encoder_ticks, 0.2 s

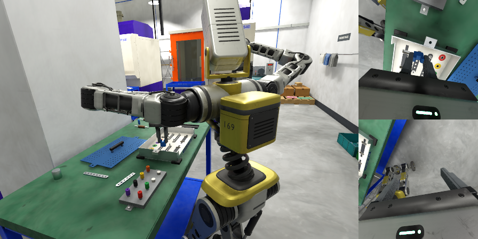R joints 0 107 33 115 -59 110 -144, 293 -363 322, 0 0 -100, 0 -100 0, 110. L joints 100 46 -105 129 96 -83 35, 309 153 99, -10 4 -99, 71 70 -4, 25. Torso joints 430. Base. Camera -458 479 478, 83 -46 -32, -50 -86 -5
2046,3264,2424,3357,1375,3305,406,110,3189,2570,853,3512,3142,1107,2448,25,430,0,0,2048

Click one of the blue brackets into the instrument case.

2046,3263,2425,3357,1376,3305,407,110,3140,2469,846,3502,3098,1141,2508,1,430,0,0,2048
